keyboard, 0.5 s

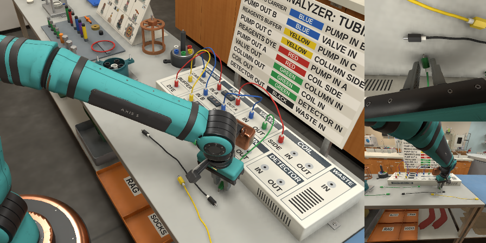R 110 743 615, 14 97 18, -78 0 63, 24. Camera 769, 0 65 76, 100 0 0

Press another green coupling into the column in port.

> w1 x24
